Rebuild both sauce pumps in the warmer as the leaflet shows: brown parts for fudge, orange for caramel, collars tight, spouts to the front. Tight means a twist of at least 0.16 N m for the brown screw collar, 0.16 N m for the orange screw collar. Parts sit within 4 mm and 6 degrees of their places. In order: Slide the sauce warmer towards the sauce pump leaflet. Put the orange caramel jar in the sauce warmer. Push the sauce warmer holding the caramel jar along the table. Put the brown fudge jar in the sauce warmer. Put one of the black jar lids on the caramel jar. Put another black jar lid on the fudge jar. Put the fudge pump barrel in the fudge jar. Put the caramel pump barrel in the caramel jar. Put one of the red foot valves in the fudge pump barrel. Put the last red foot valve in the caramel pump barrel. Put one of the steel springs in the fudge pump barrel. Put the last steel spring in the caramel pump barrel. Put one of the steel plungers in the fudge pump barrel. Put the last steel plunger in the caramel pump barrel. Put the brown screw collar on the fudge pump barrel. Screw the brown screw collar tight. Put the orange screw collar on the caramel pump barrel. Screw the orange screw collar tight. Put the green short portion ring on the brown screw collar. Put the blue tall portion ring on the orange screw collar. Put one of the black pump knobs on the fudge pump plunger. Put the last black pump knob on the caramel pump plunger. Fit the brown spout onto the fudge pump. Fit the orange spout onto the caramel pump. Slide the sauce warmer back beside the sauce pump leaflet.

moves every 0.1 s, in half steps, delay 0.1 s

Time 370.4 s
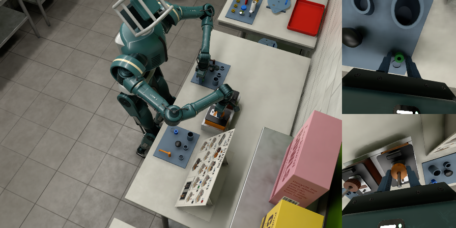C558 R556880483499600501437500422039e490824447 L536914567500600499459499409038e541836639

R500500500500578500500
R500500500500580500500
R500500500500578500500
R500500500500578500500
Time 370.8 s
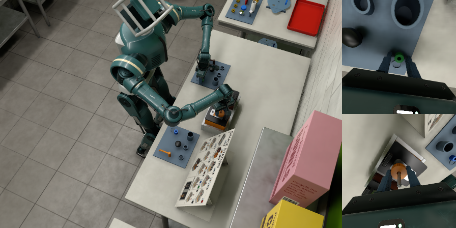C558 R556880483500600501404500471039e490825447 L536914567500600499459499409038e541836639

R500500500500578500500
R500500500500578500500
R500500500500578500500
R498500499500580500500
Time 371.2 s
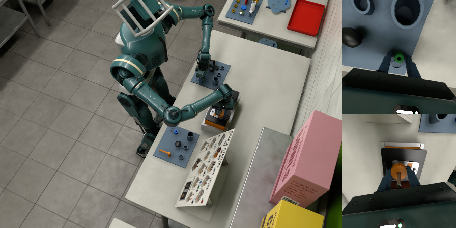C558 R556880483500600501405500530039e490827447 L536914567500600499459499409038e541836639

R498500499500560500500
R498500499500528500500
R498500499499508502500
hold
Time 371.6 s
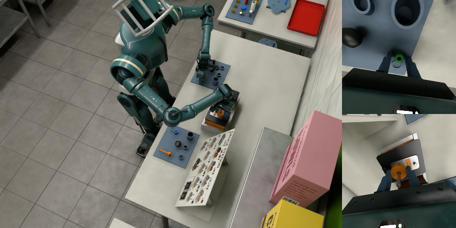C558 R556880483501600501417500555039e490828448 L536914567500600499459499409038e541836639

hold
R500500500500500500521
hold
hold
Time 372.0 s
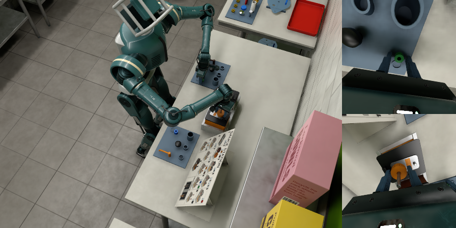C558 R556880483501600501417500556052e490828448 L536914567500600499459499409038e541836639

hold
hold
hold
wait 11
R500500500500486500500
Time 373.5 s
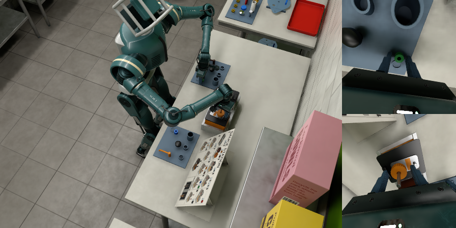C558 R556880483500600501417500555060e490828448 L536914567500600499459499409038e541836639

R500500500500462500500
R498500499500444500500
R498500499500440500500
R500500500500440500500
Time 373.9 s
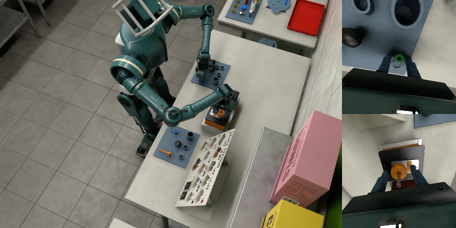C558 R556880483500600501402500522060e490827447 L536914567500600499459499409038e541836639

R503500499500438500500
R500500500500440500500
R500500500500440500500
R500500500500438500500
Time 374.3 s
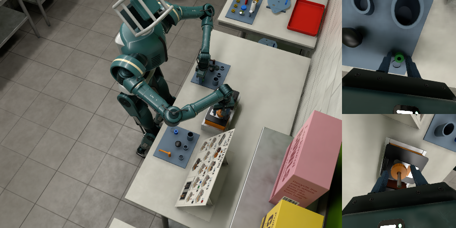C558 R556880483499600501403500476060e490826447 L536914567500600499459499409038e541836639

R500500500500440500500
R498500499500440500500
R498500499500440500500
R500500500500440500500
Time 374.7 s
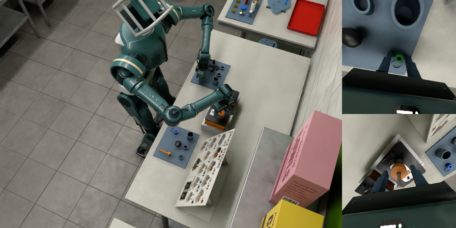C558 R556880483499600501424500435060e490824447 L536914567500600499459499409038e541836639

R500500500500440500500
R500500500500438500500
R500500500500438500500
R501500498500440500500
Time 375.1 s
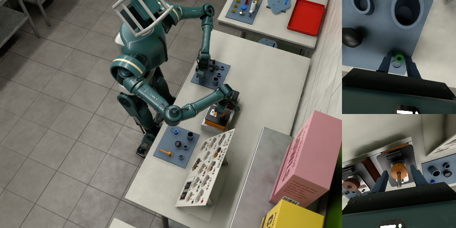C558 R556880483499600500462500408060e491823447 L536914567500600499459499409038e541836639

R500500500500440500500
R500500500500440500500
R502500501502440501500
R502500501502440501500
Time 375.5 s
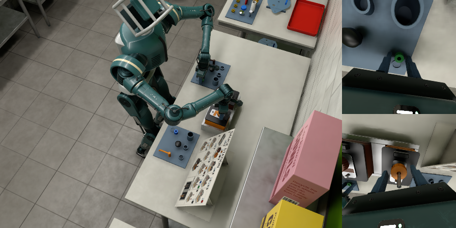C558 R556880483498600500507500400060e491822447 L536914567500600499459499409038e541836639

R500500500500438500500
R498498499500438500500
R500500500501440498500
R500500500501440498500
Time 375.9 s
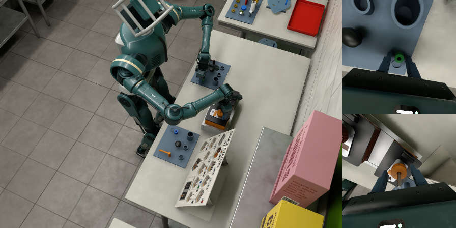C558 R556880483499600500551500414060e491821447 L536914567500600499459499409038e541836639

R500500500500440500500
R500500500500440500500
R500500500500454500500
R498500499500478500500
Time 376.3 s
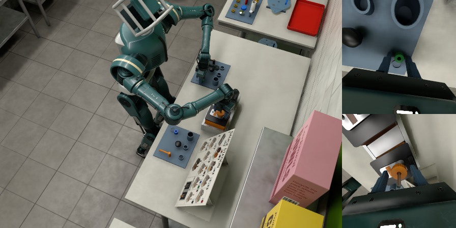C558 R556880483499600499582500443060e491820447 L536914567500600499459499409038e541836639

hold
hold
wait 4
R501500498500500500495
hold
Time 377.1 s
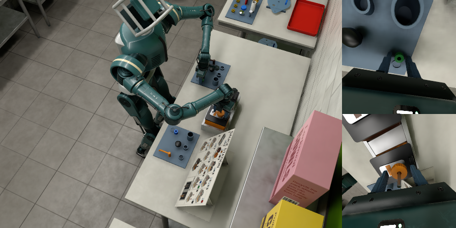C558 R556880483499600499583500445060e491820447 L536914567500600499459499409038e541836639

R500500500500500500495
R500500500500500500495
hold
R500500500500500500495
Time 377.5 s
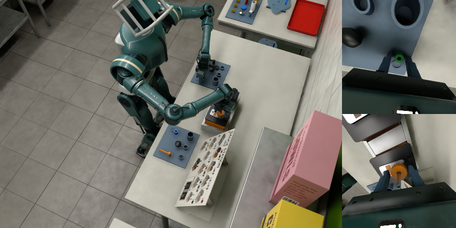C558 R556880483499600499583500445050e491820447 L536914567500600499459499409038e541836639

hold
R500500500500500500495
hold
R500500500500500500495
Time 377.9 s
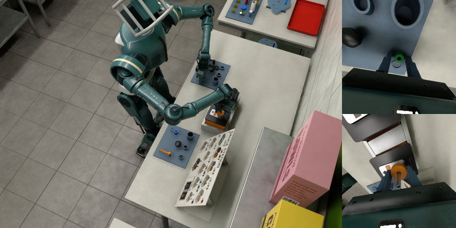C558 R556880483499600499583500445040e491820447 L536914567500600499459499409038e541836639

hold
R500500500500500500495
hold
hold
hold
hold
R500500500500500500505
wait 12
R500500500500518500500
R500500500500550500500
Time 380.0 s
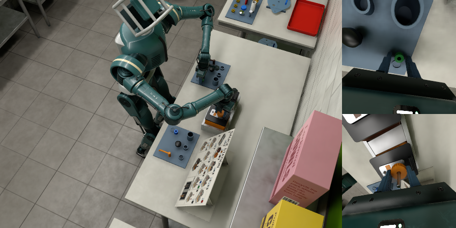C558 R556880483500600499582500443039e491821447 L536914567500600499459499409038e541836639

R499500502500572500500
R499500502500578500500
R499500502500578500500
R500500500500578500500
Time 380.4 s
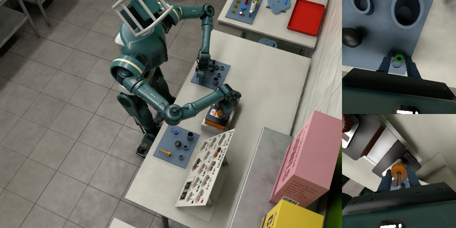C558 R556880483499600500542500409039e491822447 L536914567500600499459499409038e541836639

R500500500500578500500
R500500500500578500500
R500500500500578500500
R500500500500578500500
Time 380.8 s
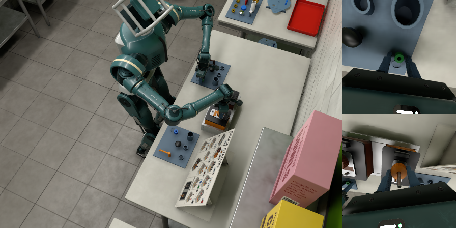C558 R556880483499600500484500401039e490823447 L536914567500600499459499409038e541836639

R500500500500578500500
R500500500500580500500
R500500500500578500500
R502500501500578500500
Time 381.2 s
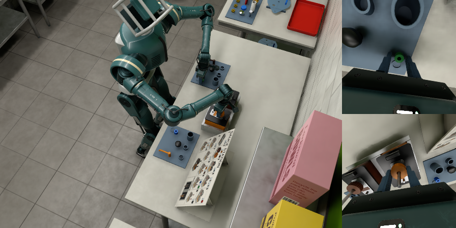C558 R556880483499600501431500427039e490825447 L536914567500600499459499409038e541836639

R502500501500578500500
R500500500500578500500
R500500500500580500500
R500500500502578501500
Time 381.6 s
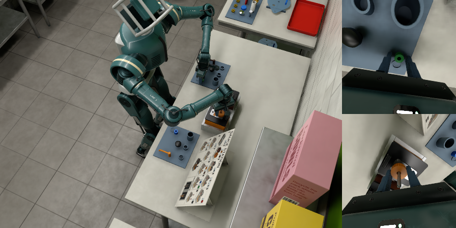C558 R556880483500600501404500471039e490826447 L536914567500600499459499409038e541836639

R500500500500578500500
R500500500500578500500
R500500500500578500500
R500500500500562500500
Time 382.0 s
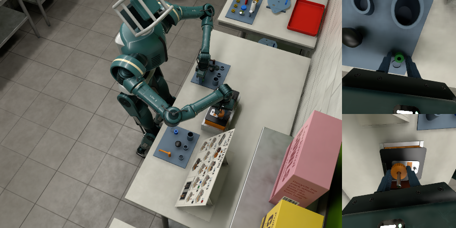C558 R556880483501600501407500537039e490828448 L536914567500600499459499409038e541836639

R500500500500530500500
hold
hold
R500500500500500500521
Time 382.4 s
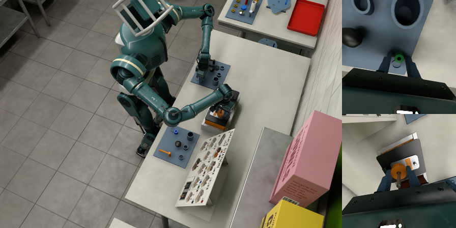C558 R556880483501600501417500556039e490828448 L536914567500600499459499409038e541836639

hold
hold
hold
hold
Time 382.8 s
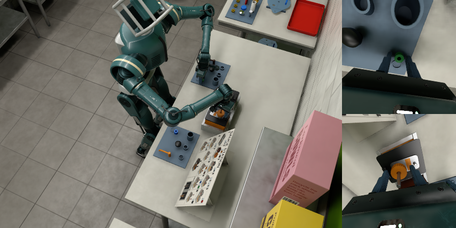C558 R556880483501600501417500556060e490828448 L536914567500600499459499409038e541836639

hold
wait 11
R500500500500486500500
R500500500500462500500
R500500500500444500500
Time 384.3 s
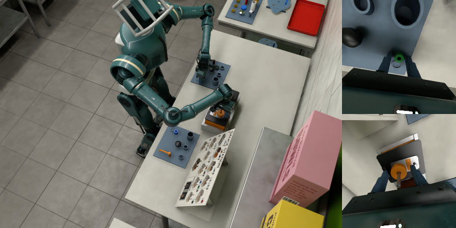C558 R556880483501600501410500544060e490828448 L536914567500600499459499409038e541836639

R500500500500440500500
R500500500500440500500
R499500497500440500500
R499500497500438500500
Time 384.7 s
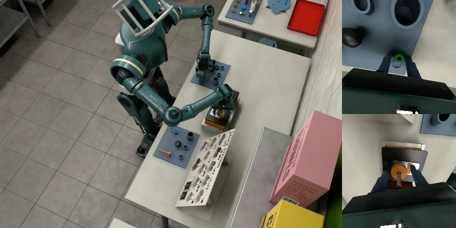C558 R556880483500600501400500499060e490826447 L536914567500600499459499409038e541836639

R500500500500440500500
R499500502500440500500
R499500502500440500500
R500500500500440500500
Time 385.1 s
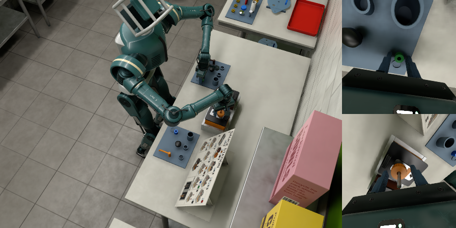C558 R556880483499600501411500454060e490825447 L536914567500600499459499409038e541836639

R501500498500440500500
R500500500500438500500
R500500500500438500500
R502500501500440500500
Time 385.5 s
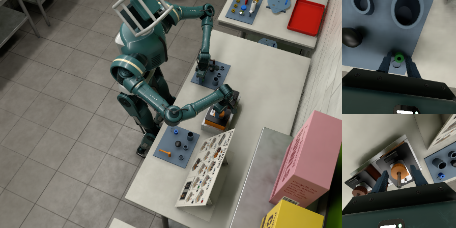C558 R556880483499600501442500419060e490824447 L536914567500600499459499409038e541836639

R500500500500440500500
R500500500500440500500
R498500499500440500500
R500500500500440500500
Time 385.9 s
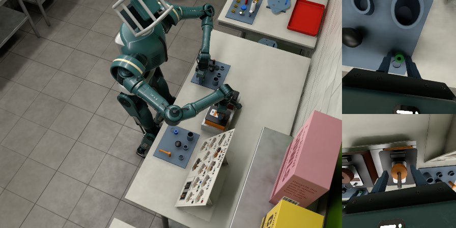C558 R556880483499600500484500401060e491823447 L536914567500600499459499409038e541836639

R500500500500440500500
R500500500502440501500
R500500500502440501500
R500500500500440500500
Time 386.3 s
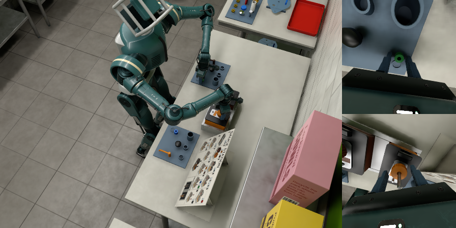C558 R556880483498600500529501404060e491822447 L536914567500600499459499409038e541836639

R500500500501438498500
R500500500501438498500
R501500498500440500500
R500500500500440500500
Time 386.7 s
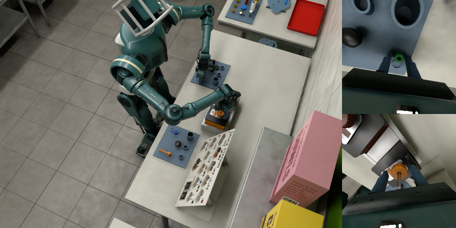C558 R556880483499600500566500424060e491821447 L536914567500600499459499409038e541836639

R500500500500454500500
R500500500500478500500
hold
R500500500
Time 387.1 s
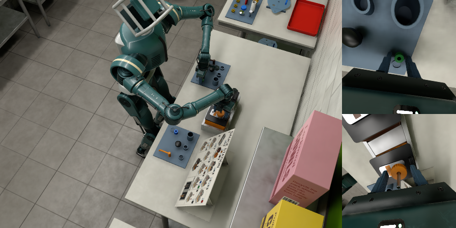C558 R556880483499600500583500445060e491821447 L536914567500600499459499409038e541836639

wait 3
R498500499
hold
R500500500
hold
R500500500500500500495
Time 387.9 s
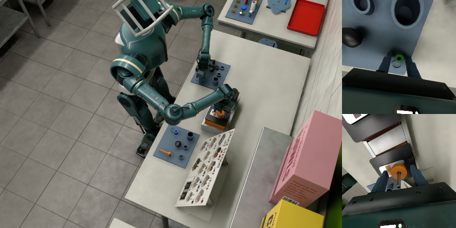C558 R556880483499600500583500445060e491821447 L536914567500600499459499409038e541836639

hold
hold
R500500500500500500495
hold
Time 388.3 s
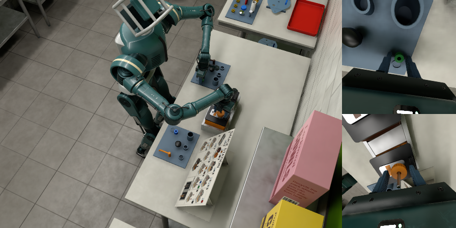C558 R556880483499600500583500445050e491821447 L536914567500600499459499409038e541836639

R500500500500500500495
hold
R500500500500500500495
hold
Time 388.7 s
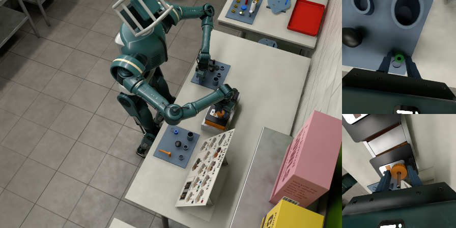C558 R556880483499600499583500445040e491821447 L536914567500600499459499409038e541836639

R500500500500500500495
hold
R500500500500500500495
hold
hold
hold
R500500500500500500505
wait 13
R500500500500518500500
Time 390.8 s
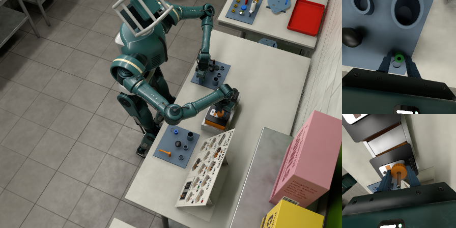C558 R556880483499600499583500445039e491821447 L536914567500600499459499409038e541836639

R500500500500550500500
R500500500500572500500
R500500500500578500500
R500500500500578500500
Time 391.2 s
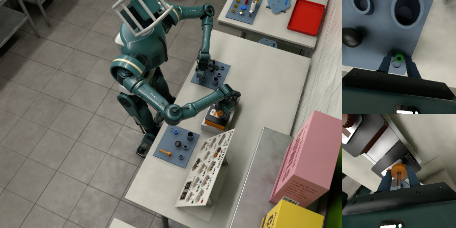C558 R556880483499600500548500413039e491822447 L536914567500600499459499409038e541836639

R500500500500578500500
R500500500500578500500
R500500500500578500500
R500500500499578502500
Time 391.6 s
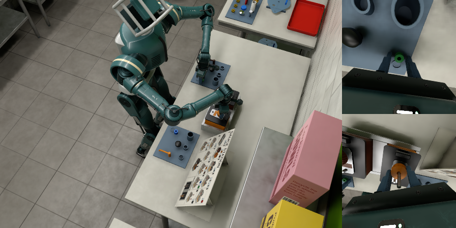C558 R556880483499600500491500400039e490823447 L536914567500600499459499409038e541836639

R500500500499578502500
R500500500500578500500
R500500500500578500500
R500500500500578500500
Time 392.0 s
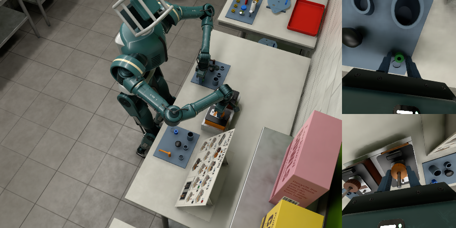C558 R556880483499600501437500423039e490824447 L536914567500600499459499409038e541836639

R500500500500578500500
R500500500500578500500
R500500500500580500500
R500500500500578500500
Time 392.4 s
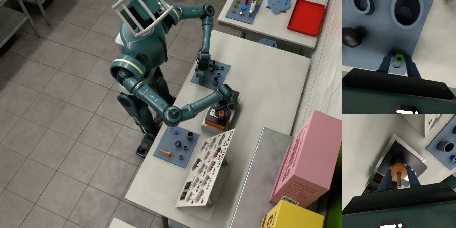C558 R556880483500600501404501472039e490826447 L536914567500600499459499409038e541836639

R500500500500578500500
R500500500500578500500
R500500500502578501500
R500500500502578501500
